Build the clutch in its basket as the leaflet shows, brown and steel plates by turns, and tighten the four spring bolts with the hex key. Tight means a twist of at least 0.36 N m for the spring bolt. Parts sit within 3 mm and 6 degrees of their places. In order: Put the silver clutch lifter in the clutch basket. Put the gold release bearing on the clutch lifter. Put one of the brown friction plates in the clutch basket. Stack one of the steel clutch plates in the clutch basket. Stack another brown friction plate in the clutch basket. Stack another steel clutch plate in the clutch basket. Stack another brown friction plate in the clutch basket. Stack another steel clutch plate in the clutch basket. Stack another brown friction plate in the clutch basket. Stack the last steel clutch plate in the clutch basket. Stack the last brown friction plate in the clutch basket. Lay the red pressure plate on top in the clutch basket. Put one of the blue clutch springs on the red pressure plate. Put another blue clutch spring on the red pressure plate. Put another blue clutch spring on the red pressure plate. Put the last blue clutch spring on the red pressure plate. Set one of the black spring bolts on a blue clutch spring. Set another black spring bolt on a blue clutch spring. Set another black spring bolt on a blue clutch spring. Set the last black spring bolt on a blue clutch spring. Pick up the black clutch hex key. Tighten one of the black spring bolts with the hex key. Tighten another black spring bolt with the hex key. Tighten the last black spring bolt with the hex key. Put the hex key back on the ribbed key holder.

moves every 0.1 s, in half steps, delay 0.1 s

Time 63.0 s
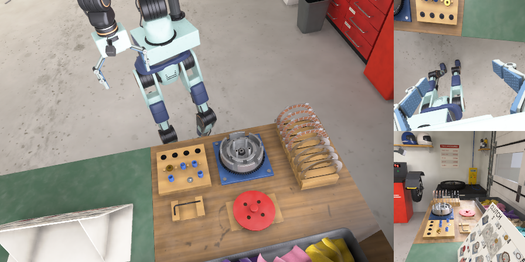C551 R416650432504600499411503454138e434551517

hold
B501501499
B505505495
B511510490
B516516486
B520520482
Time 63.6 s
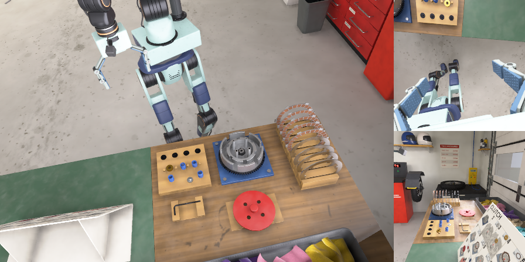C551 R417650431504600499411503455138e437551516

B524524477
B529528473
B531530471
B534532469
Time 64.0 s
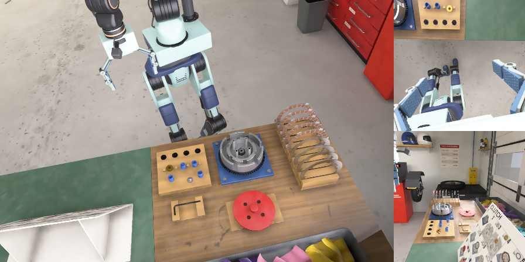C551 R424650427504600499408503462138e449551511

B536534467
B538536466
B537535466
B536534467
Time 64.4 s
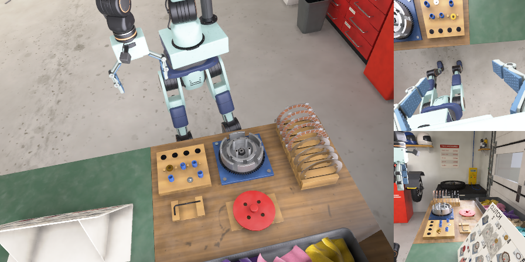C551 R433650421504600498404503471138e466551502

B535533468
B533532470
B530529472
B527525475
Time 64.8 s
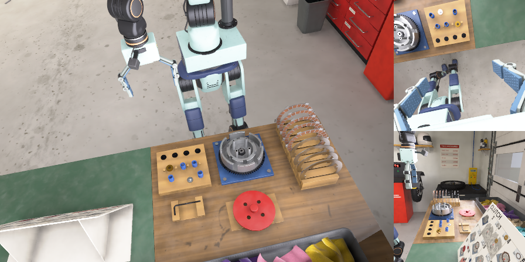C551 R441650414503600498402503480138e482551492

B523522479
B518518483
B513514487
B509509491
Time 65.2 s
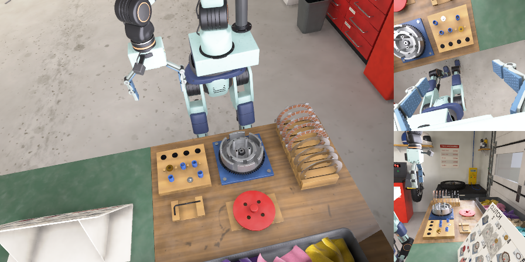C551 R446650409503600498401503487138e492551484

hold
hold
hold
hold
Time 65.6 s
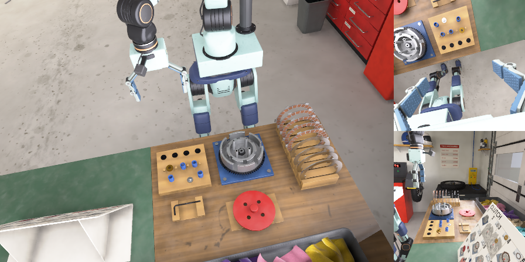C551 R446650408503600498401503489138e494551482

hold
hold
hold
hold
R504506494500504498500
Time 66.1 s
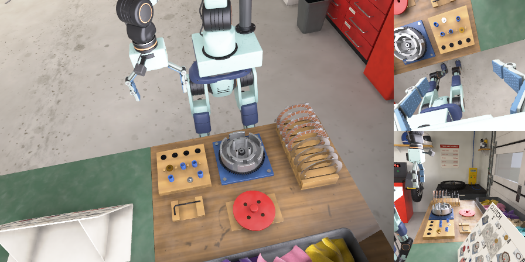C551 R446650408503600498401503489138e494551482

R508518482502510496500
R513530468502514494500
R519540456502520494500e509518440
R523550451502526494500e520524426
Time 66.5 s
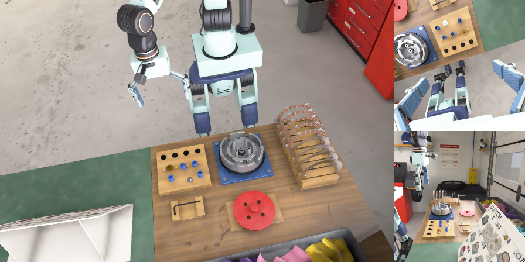C551 R448655403506600499400506497138e494552477

R527556443502530494500e524530419
R527560439504532498500e530538415
R528562435502532500500e540546417
R528560433500532504500e546550423
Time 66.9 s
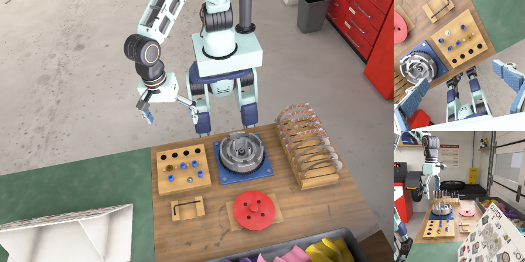C551 R454668392509600500402509520138e499559459

R526556437500530506500e552552431
R523550443498526508500e551550441
R519542450496522508500e549544455
R515530460496516506500e541536469
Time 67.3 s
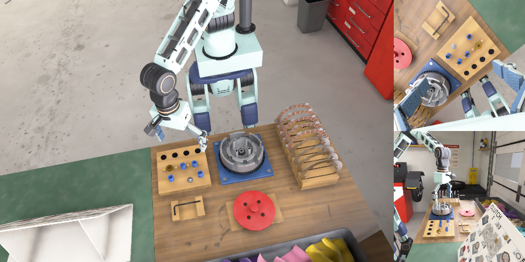C551 R459679379505600499409505541138e509571443

R511520474496510506500e528526481
R506510484e516512492
hold
hold
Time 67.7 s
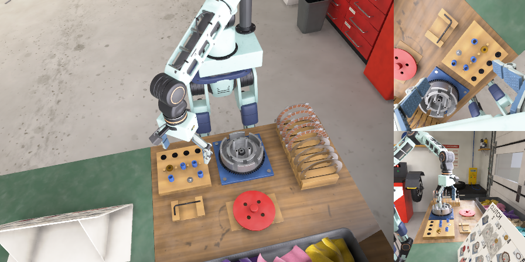C551 R461683374501600497412502547138e516577437

hold
hold
R496516494500502500460
R492532488500502500460
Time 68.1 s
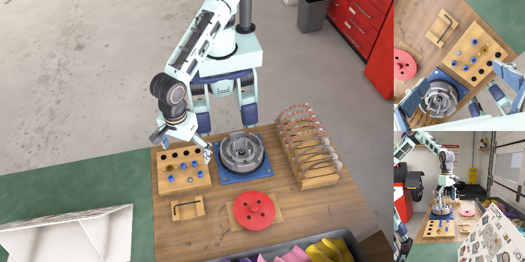C551 R460683374501600496412503547138e516577438

R490556484500500500460
R490570488500498500460
R492570492500500500460
R496562496498500500460
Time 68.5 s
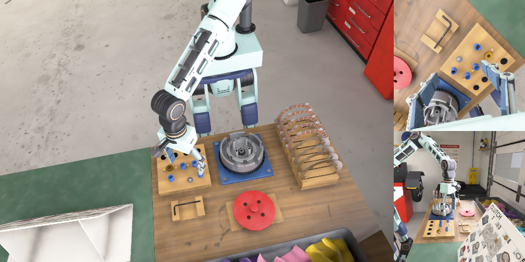C551 R458696371501600497412503547092e514583432

R500546498498500500460e502524482
R502530500500500500463e504518488
R502522500
R500514500
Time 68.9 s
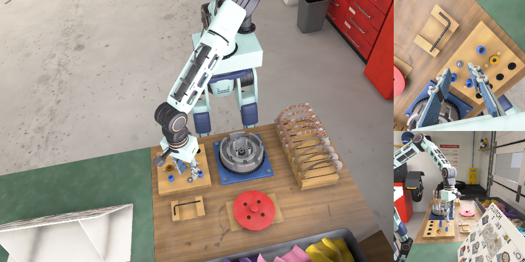C551 R458705371502600497412503547034e513588427

R500506500
R500502500
hold
hold
R500514500
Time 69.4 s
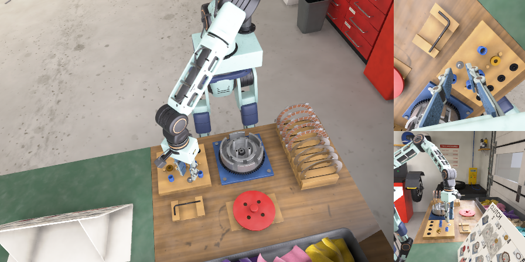C551 R458707371501600497412503547033e513589427

R498530500498500500500
R498536502
R500536502
R502526500500500502500
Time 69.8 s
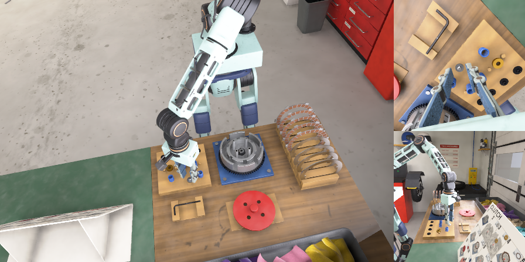C551 R458712371502600496412503547033e512591425

R500516500
R500508500
hold
hold
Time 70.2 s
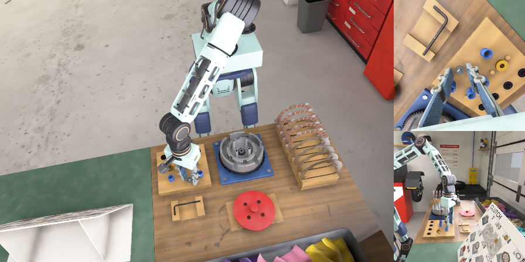C551 R458716371501600496412502547033e512593424

R500502500500500500490
R500502500500500500490
R500502502500500500490
R500502502500500500490
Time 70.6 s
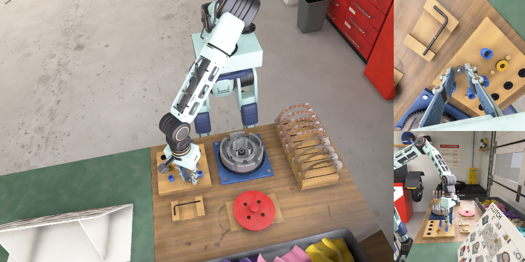C551 R458716371501600496412503547023e512593424

hold
hold
hold
hold
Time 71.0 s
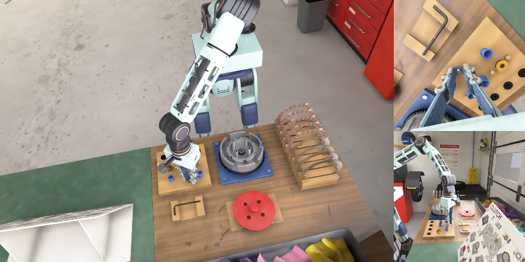C551 R458716371501600496412503547021e512593424

R500498500500500500490
R500480500
R502458500
R514430506500496500500e519462528
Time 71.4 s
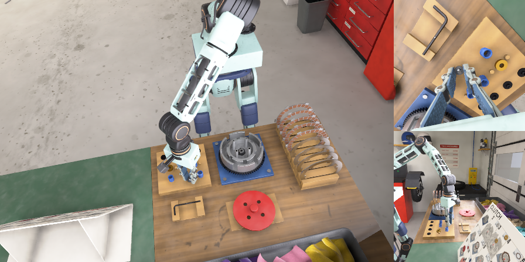C551 R458714371501600496412503547020e512592425

R524414511500492500500e527450541
R534420515502488500500
R536440517502486500500
R530462515502490500500
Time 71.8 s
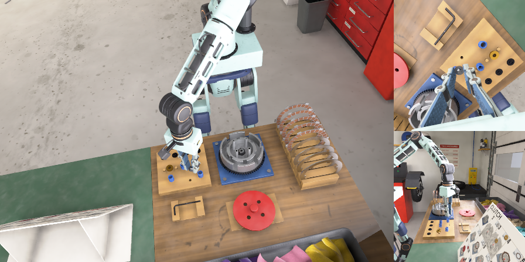C551 R463698373501600495409503542020e517582433

R520478510502494500500
R508490504
hold
hold
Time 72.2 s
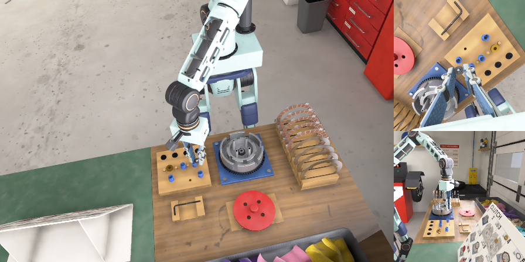C551 R468692375501600496407502537020e519577438

R518498506500492500500
R540496517500484500500
R565494530500476500500
R585492540500470500500e535466553
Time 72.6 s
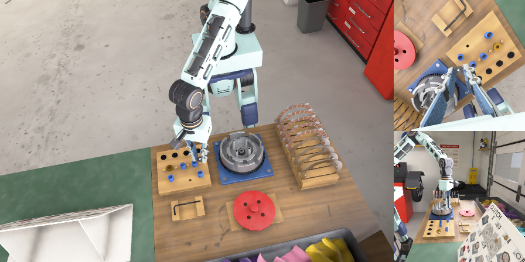C551 R472692377502600496405503531020e520575440

R601490546500464500500e539464561
R605490547502462500500
R605494549502462500500
R595502544502466500500
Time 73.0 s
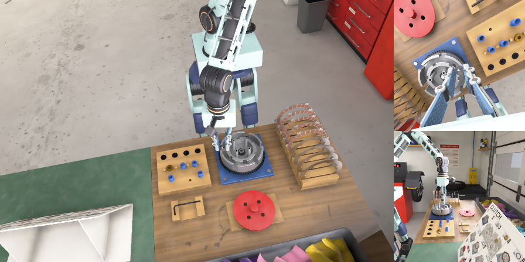C551 R493690385502600496400502506020e528567453

R563528530502478500500
R528556513502490500500
R506558502
R500540498
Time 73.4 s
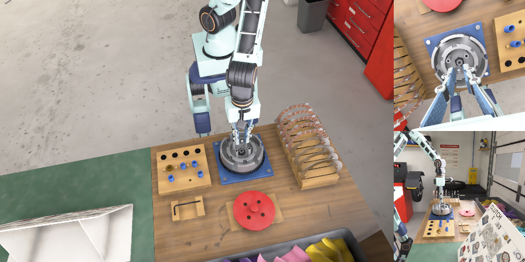C551 R508696391502600498401501488020e532566457

R498526500498500498500e504512486
R500516500
hold
hold
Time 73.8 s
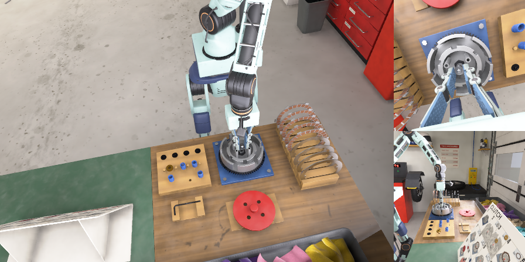C551 R508702391503600497401502488020e533569453

R498500500
hold
hold
hold
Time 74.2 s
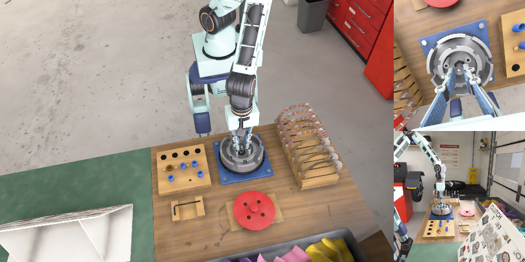C551 R508703391503600497401502488020e533570453

R498502498
R496506496
R498510498
R500510500
R500508500
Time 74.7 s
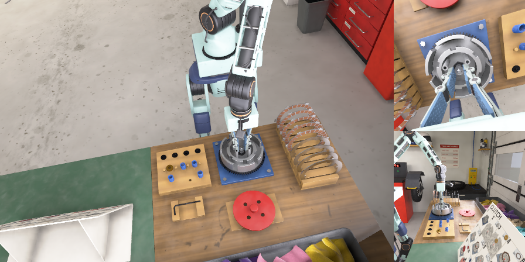C551 R507704390503600497401502488020e533570452

R500506500
hold
hold
hold
R500504500
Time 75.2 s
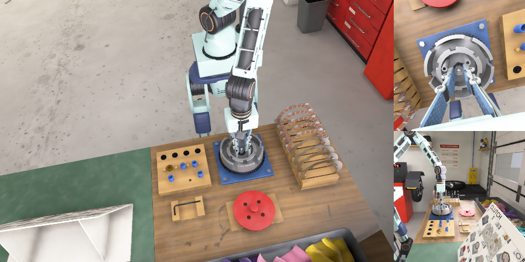C551 R507705390503600497401502488020e533571451

R500508500
R500508500
R500506500500500500515
R500502500500500500508
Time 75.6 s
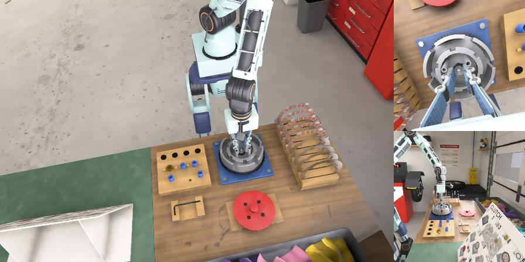C551 R507707391503600497401502488020e533572451

hold
hold
R500496500
R500478500
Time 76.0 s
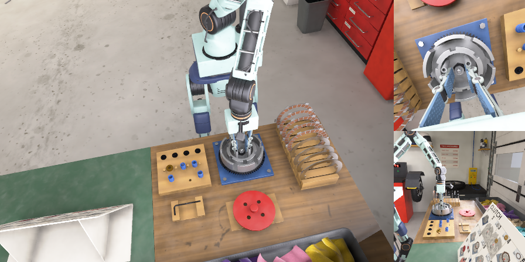C551 R507707391503600497401502488029e533572450

R498454500
R488426500500506500500
R474410497500514500509
R446438495502530500500
